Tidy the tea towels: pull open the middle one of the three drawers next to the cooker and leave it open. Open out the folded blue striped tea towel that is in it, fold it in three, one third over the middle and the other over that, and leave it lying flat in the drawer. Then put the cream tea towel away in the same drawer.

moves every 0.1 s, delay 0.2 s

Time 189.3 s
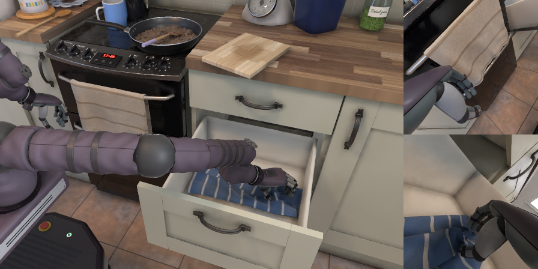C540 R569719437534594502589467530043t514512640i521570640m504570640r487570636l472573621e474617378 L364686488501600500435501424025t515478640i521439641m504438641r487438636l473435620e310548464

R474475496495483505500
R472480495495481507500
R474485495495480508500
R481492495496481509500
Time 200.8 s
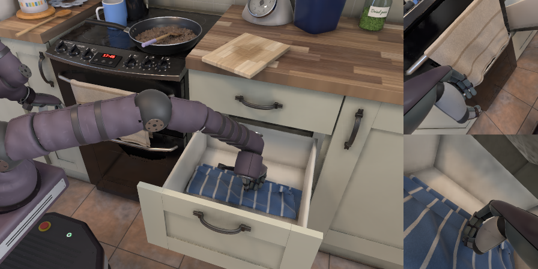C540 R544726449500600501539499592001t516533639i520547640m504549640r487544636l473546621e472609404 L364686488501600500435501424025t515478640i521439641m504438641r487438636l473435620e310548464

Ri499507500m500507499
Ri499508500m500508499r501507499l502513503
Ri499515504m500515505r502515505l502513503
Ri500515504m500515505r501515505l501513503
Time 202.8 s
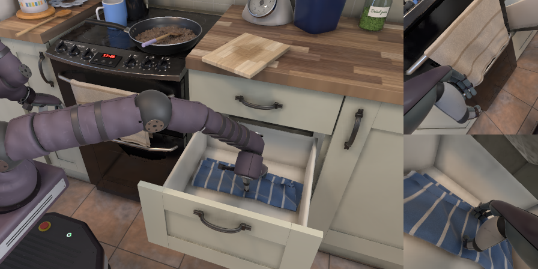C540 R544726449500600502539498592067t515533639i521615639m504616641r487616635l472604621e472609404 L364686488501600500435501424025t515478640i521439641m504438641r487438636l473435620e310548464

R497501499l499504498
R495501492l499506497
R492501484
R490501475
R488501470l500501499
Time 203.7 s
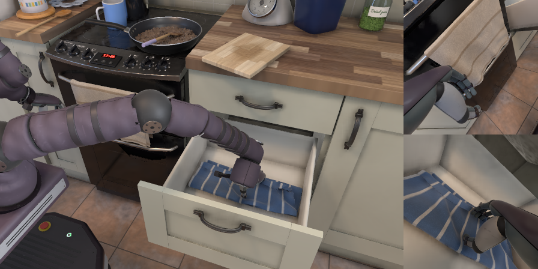C540 R540726438500600501539499592065t516535638i521615639m504616641r487616635l471614616e472604396 L364686488501600500435501424025t515478640i521439641m504438641r487438636l473435620e310548464

R491477480500501501500l500501500
R497466488500503500500
R504466495500508500500l500501499
R510474499500514500500
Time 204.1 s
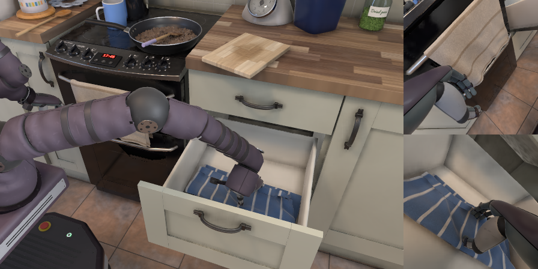C540 R537722431500600501539499592069t515532640i521615639m504616641r487616635l471613617e471600392 L364686488501600500435501424025t515478640i521439641m504438641r487438636l473435620e310548464

R498505500500498500500
R495513500500494500500
hold
hold
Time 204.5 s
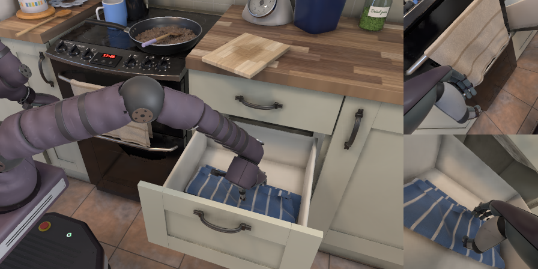C540 R538717431500600501544499590069t515532640i521615639m504616641r487616635l471610619e470593392 L364686488501600500435501424025t515478640i521439641m504438641r487438636l473435620e310548464

hold
R496500508t500486500i500486502m500485500r500486501l501492502
R494500517501500500500i500483502m500481500r500482501l501487502
R492500524i500485501l501490501
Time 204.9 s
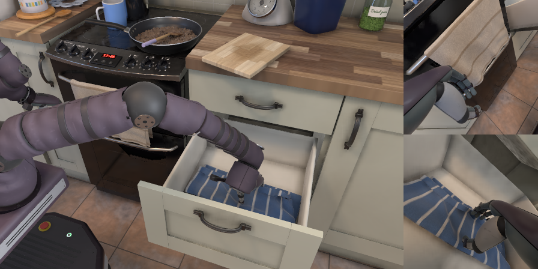C540 R537719431500600501540499592068t515528640i521611640m504612641r487611636l471609620e471597392 L364686488501600500435501424025t515478640i521439641m504438641r487438636l473435620e310548464

R492500527i500488500m500489500r500488500l500489499
R493500526501499499500i500488500m500488500r500488500l500489500
R493500525i500488500m500488500r500488500l500488500
R495500518t499499500i500488500m500488500r500488500l500488500
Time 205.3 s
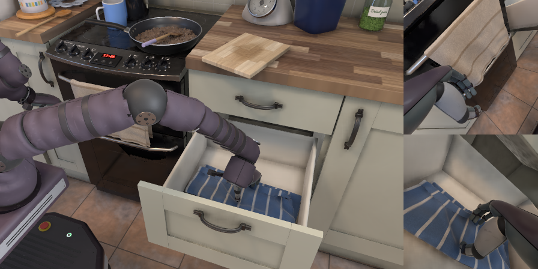C540 R535720439500600502540498592058t516518640i521590641m504591641r487591636l472590621e470596395 L364686488501600500435501424025t515478640i521439641m504438641r487438636l473435620e310548464

R497499510501500500500i500488500m499488500r500488500l500488500
Rt500498500i500488500m499487499r500488500l500488500
Ri500488500m500488499r500488500l500495500
Rt501500500i500495500m500495500r500495500l500495500
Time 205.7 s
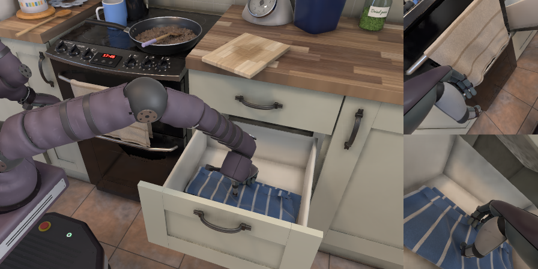C540 R534720443500600503539497592045t515517640i521576641m504577641r487577636l472576621e470597397 L364686488501600500435501424025t515478640i521439641m504438641r487438636l473435620e310548464

Rt500494500m501500500r500496500
Rt500502499i500495498m500498499l500498500
Rt500503500i500498500m500497500
Rt500508499i500497499m500498499
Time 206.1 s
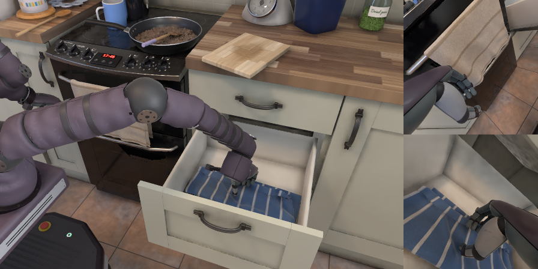C540 R534720443500600503540497592041t515513640i521568641m504570640r487568636l472570621e470597396 L364686488501600500435501424025t515478640i521439641m504438641r487438636l473435620e310548464

R499502499t500505500m500501500r500501500
R498507499t500499500i500501500r500502500l500502500
R498510499t500495501i500504501m500502501r500503500l500503500
R499510500t500494501i500505501
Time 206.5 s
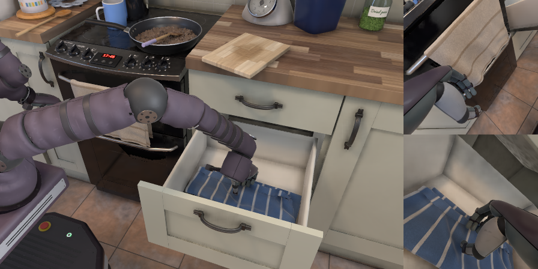C540 R534721443500600503539497592031t515520639i521565639m504568640r487568636l472570621e470597396 L364686488501600500435501424025t515478640i521439641m504438641r487438636l473435620e310548464

R499509500t500497500
R499508500
R499506499
hold
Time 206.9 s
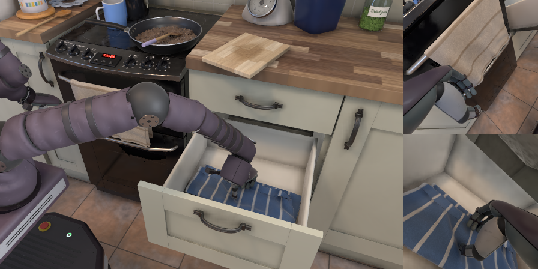C540 R534724443500600503539497592040t515515640i521569640m504569640r487570636l472573621e471600396 L364686488501600500435501424025t515478640i521439641m504438641r487438636l473435620e310548464

hold
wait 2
R500499500t499497500i500502500m500503500r500502500l500502500
R502500506t499483500i500514500m500515500r500513500l500514500
R506500515t500471499i500525500m500523500r501519501l500525500
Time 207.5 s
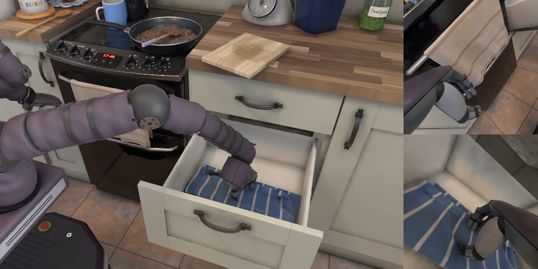C540 R534725443500600503540497592041t515514639i521570640m504570641r487571636l472573621e471601396 L364686488501600500435501424025t515478640i521439641m504438641r487438636l473435620e310548464

R508501521t500458494i500533500m500529500r501526501l500528500
R509500523t501465492i500525500m500524500r501519500l500520498
R509499521t502478492i500514499m500516499r500519498
R507497518t501498499l500505498
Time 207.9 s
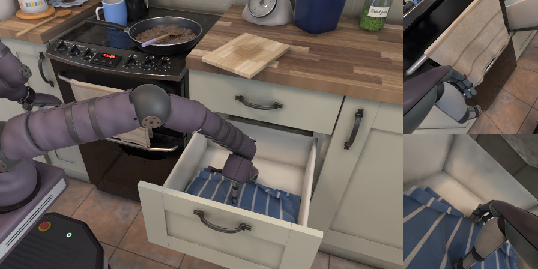C540 R536726448500600503539497592109t515477637i521602641m504599641r488596638l472604621e471603399 L364686488501600500435501424025t515478640i521439641m504438641r487438636l473435620e310548464

R504498513t499508504i500501500m500502500
R503499508t499510505i500499500
Ri500499500
Rt500503501l500499501
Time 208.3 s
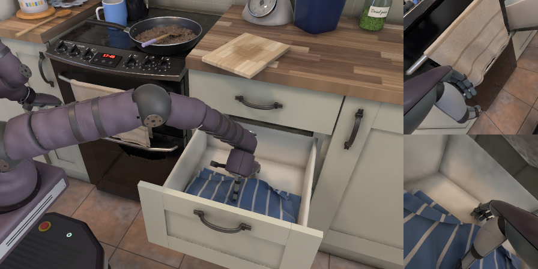C540 R538726453500600503539497592114t515473636i521610641m504610640r488610636l472611618e471605404 L364686488501600500435501424025t515478640i521439641m504438641r487438636l473435620e310548464

hold
Rl500500501
hold
hold
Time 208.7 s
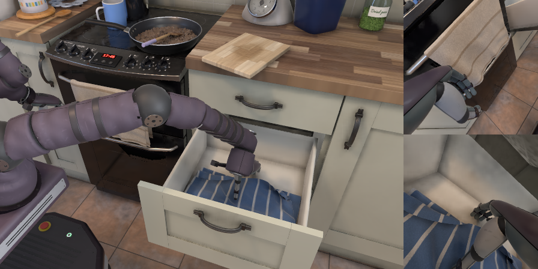C540 R538726454500600503539497592114t515475637i521609640m504609641r488610636l472610619e471606405 L364686488501600500435501424025t515478640i521439641m504438641r487438636l473435620e310548464

hold
Rt500501501
Rt500502501
Rt500503501
R499499500t500503501
Rt500503501
Rt500503501
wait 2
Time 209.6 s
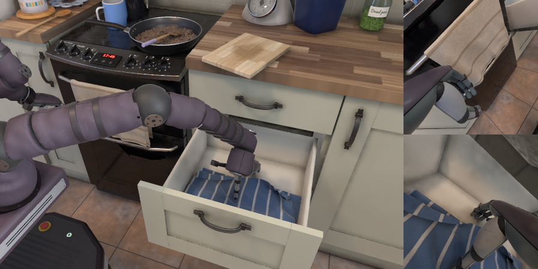C540 R538726454500600503540497592114t515478638i521609640m504609641r488610636l472610619e471606405 L364686488501600500435501424025t515478640i521439641m504438641r487438636l473435620e310548464

hold
Rt501501500
hold
hold
hold
hold
Rt500502501
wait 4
Rt501502500
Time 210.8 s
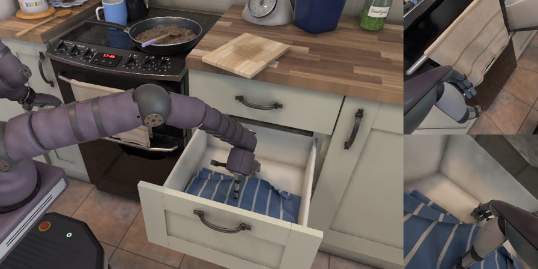C540 R538726454500600503540497592114t515479638i521609640m504609641r488610636l472610619e471606405 L364686488501600500435501424025t515478640i521439641m504438641r487438636l473435620e310548464

Rt501501500
Rt501500499
hold
R500499500
hold
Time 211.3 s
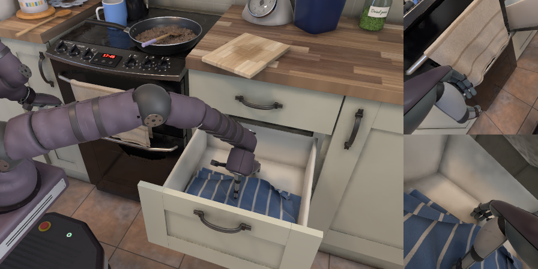C540 R538726454500600503539497592114t516479637i521609640m504609641r488610636l472610619e471606405 L364686488501600500435501424025t515478640i521439641m504438641r487438636l473435620e310548464

Rt500501501
hold
Rt500502501
hold
hold
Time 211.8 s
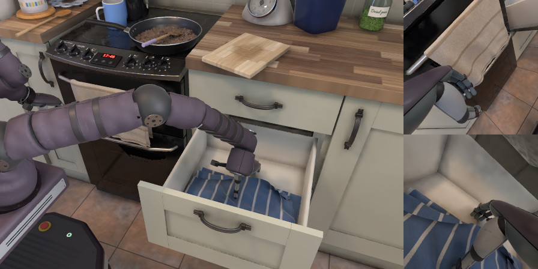C540 R538726454500600503540497592114t516480638i521609640m504609641r488610636l472610619e471606405 L364686488501600500435501424025t515478640i521439641m504438641r487438636l473435620e310548464

R499499500
Rt499501500
hold
hold
Rt499500500
hold
Rt500499500
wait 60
R499490499
R498482499
R491476499501498501500
R484475499501495502500t500498500
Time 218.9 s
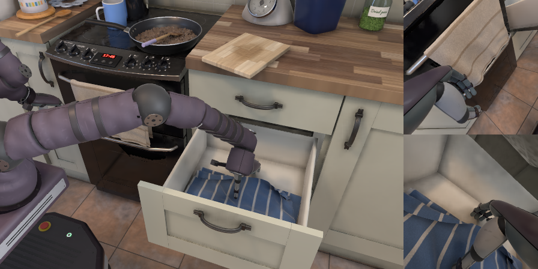C540 R538725454500600503540497592114t515479638i521609640m504609641r488610636l472610619e471606405 L364686488501600500435501424025t515478640i521439641m504438641r487438636l473435620e310548464

R478478499501494502500t500497499
R478481498501494502500
R483487498500495502500
hold
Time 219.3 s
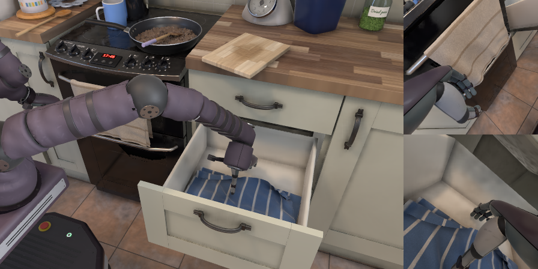C540 R533717454498600504535497594114t515475637i521609640m504609641r488610636l472610619e469597402 L364686488501600500435501424025t515478640i521439641m504438641r487438636l473435620e310548464

hold
hold
hold
hold
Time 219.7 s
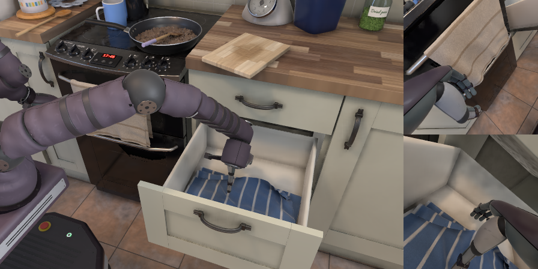C540 R530716453497600504532497595114t515476637i521609640m504609641r488610636l472610619e469595402 L364686488501600500435501424025t515478640i521439641m504438641r487438636l473435620e310548464

R486499498501497501500t500511503i500492500m500493500r500492500l500495502
R472499496501494502500t500517503i500487500m500488500r500487500l500489502
R461499495501492504500i500488500m500488500r500487500l500488501
R456499496501491504500i500488500m500488500r500487500l500491499
R454501496501490505500i500488500m500488500r500487500l500491499
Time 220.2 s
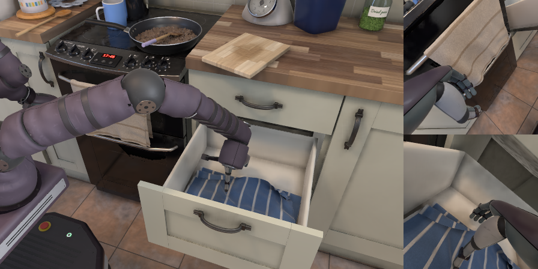C540 R524716453495600504528497596092t515490640i521597640m504598641r488598636l472598622e468592400 L364686488501600500435501424025t515478640i521439641m504438641r487438636l473435620e310548464

R455503496502490504500i500488500m500488500r500488500l500490499
R461507497501492504500t499487498i500488500m500488500r500488500l500489500
R469511498501494503500t499487499i500488500m500488500r500488500l500488500
R478515499t500492499i500488500m500488500r500489500l500488500
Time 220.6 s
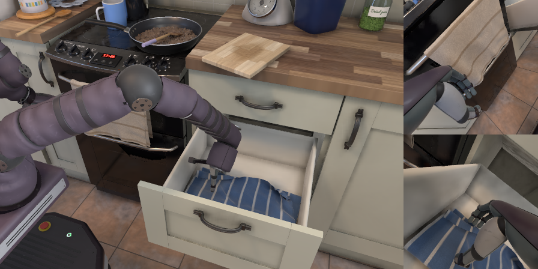C540 R512717452490599505519497598076t515492640i521583640m504584641r488583636l472586621e468590397 L364686488501600500435501424025t515478640i521439641m504438641r487438636l473435620e310548464

R484518501t500506501i500501500m500502500r500498500l500497500
R490516501t501521503i500498499m500501499r499500500l501500500
R494513501t500508500i500497500m500496500r500498500l500498500
R498510500t500506498i500496500m500495500
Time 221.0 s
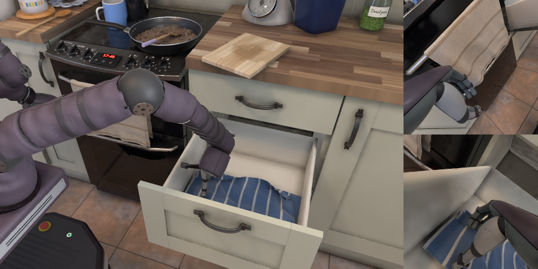C540 R504722452488599505515497599070t515491642i521574640m504577640r488574636l473576621e469592396 L364686488501600500435501424025t515478640i521439641m504438641r487438636l473435620e310548464

R499508500t500503498i500498501m500495501
Rt500507499i500499500m500498500
Rt500512500
Rt499513500
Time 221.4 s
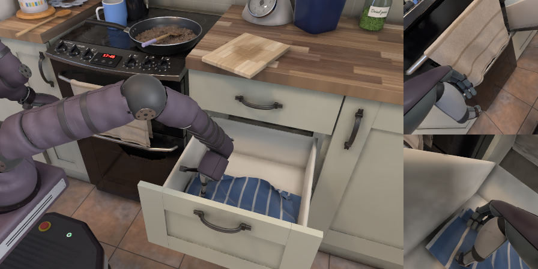C540 R504725452488599505515497599056t516499640i521570641m504570641r488570636l472573621e470594396 L364686488501600500435501424025t515478640i521439641m504438641r487438636l473435620e310548464

Rt499511500m500499500r500499500l500498500
Rt500514499i500491499m500494499r500492500l500491500
Rt501525496i499484496m500490497r500491500l500491500
Rt502527494i499482495m500488497r500491500l500492500
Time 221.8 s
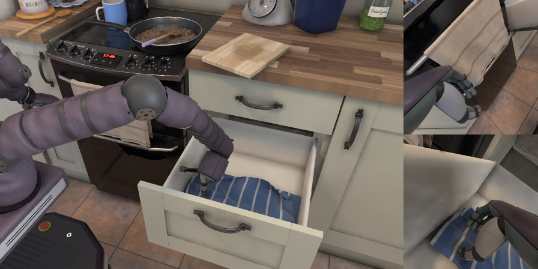C540 R504725452488599504515497599044t515510640i521569640m504569641r488569636l472572621e470594396 L364686488501600500435501424025t515478640i521439641m504438641r487438636l473435620e310548464

Rt501514497i500489498m500490499r500491500l500492500
Rt500500501i500496501m500493501r500491500l500491500
Rt499494502i500498502r500492500l500492500
Rt499495502i500498501m500497501r500493500l500493500
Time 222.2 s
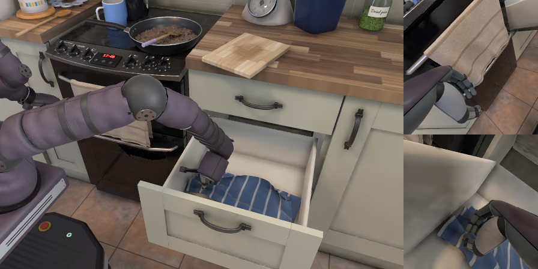C540 R504726452488599505515497599004t516533636i520551638m504554639r488555636l472558621e470595396 L364686488501600500435501424025t515478640i521439641m504438641r487438636l473435620e310548464

Rt499496501i500498501m500497501r500494500l500494500
hold
Rt500498501m500498500r500497500l500497500
Rt500498501i500499501m500498500l500498500
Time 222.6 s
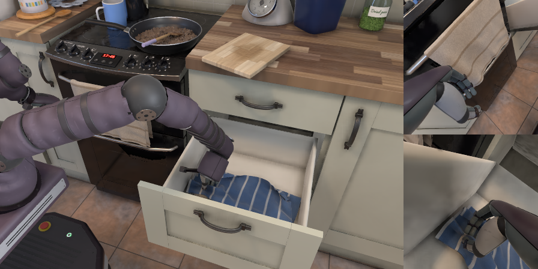C540 R504725452488599505515497599007t515528638i520549639m504551640r488547636l472550621e470595396 L364686488501600500435501424025t515478640i521439641m504438641r487438636l473435620e310548464

Rr500498500l500498500
Rr500498500l500498500
R500500504t499494502i501505502m500504502r499504502l500504502
R501501513t499476504i502527505m499527505r497527506l499523507
R502501520t499456501i501549503m500551503r497551503l498548503
R503502523t500454496i499548498m500551498r500554497l498555493
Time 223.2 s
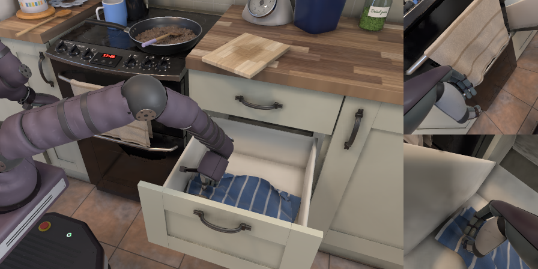C540 R504725452488599505515497599013t515525640i521552642m504552641r487548637l472550623e470595396 L364686488501600500435501424025t515478640i521439641m504438641r487438636l473435620e310548464

R502505521t500462491i499531495m501537494r503535495l501537490
R502503518t500477491i499514497m500516496r503517496
R501500514t500486494i500505499m500504499
R501499509t500494497m500498501r500502499
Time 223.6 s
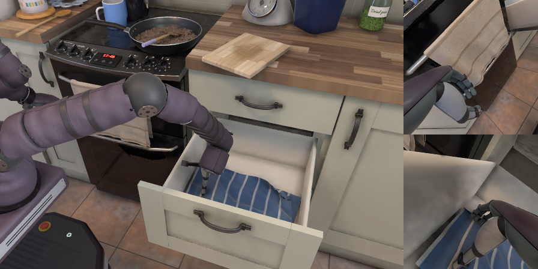C540 R505725459488599504515498599113t516478638i521604642m504607641r486605637l470608620e469596401 L364686488501600500435501424025t515478640i521439641m504438641r487438636l473435620e310548464

Rt499503502m500497501
Rt499506503
R499499502t500507503
R499499501t500506503
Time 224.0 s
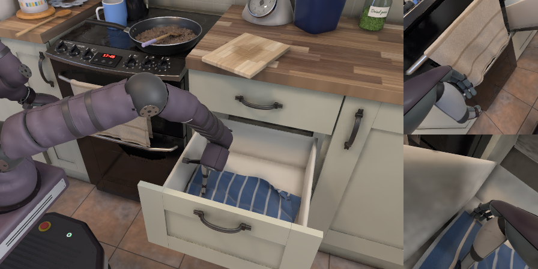C540 R505726462488599505515497599114t516468634i521609641m504610640r488610636l472612618e469597403 L364686488501600500435501424025t515478640i521439641m504438641r487438636l473435620e310548464

hold
Rt499505502
hold
hold
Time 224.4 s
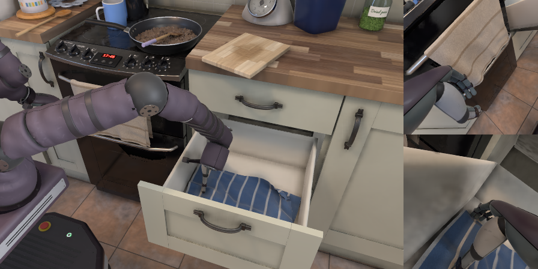C540 R505726463488599504515498599114t515474637i521609641m504610641r487610636l472612618e469597403 L364686488501600500435501424025t515478640i521439641m504438641r487438636l473435620e310548464

R501490499t499504502
R503481498
R509473493500502499500
R515472488500504498500t500499500
R519475485500506498500t500497499
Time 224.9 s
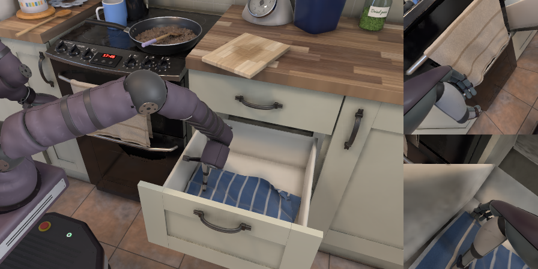C540 R506722462488599505516497599114t515479638i521609641m504610641r487610636l472612618e468594403 L364686488501600500435501424025t515478640i521439641m504438641r487438636l473435620e310548464

R520480485499506498500
R515486489
R509491494500503499500
hold
